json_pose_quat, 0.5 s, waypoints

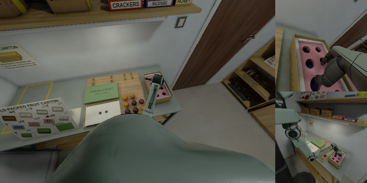R 582 -306 88, 0 0 -100, 73 -69 1, 24, tips 20 26 149, 20 84 150, 8 54 76, -13 51 67. Base. Head -12 57. Camera 98 -14 812, 53 -11 -84, -20 -98 0
{"arm": {"position": [0.582, -0.306, 0.088], "rotation": [0.002, 0.919, 0.395, 0.001], "gripper": 0.024, "thumb": [0.020, 0.026, 0.149], "index": [0.020, 0.084, 0.150], "middle": [0.008, 0.054, 0.076], "ring": [-0.013, 0.051, 0.067]}, "base": [0.000, 0.000, 0.000], "head": [-0.203, 1.000]}

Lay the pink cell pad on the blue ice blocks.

{"arm": {"position": [0.582, -0.306, 0.062], "rotation": [0.002, 0.921, 0.391, 0.001], "gripper": 0.009, "thumb": [0.020, 0.040, 0.146], "index": [0.021, 0.070, 0.146]}, "head": [-0.205, 0.999]}
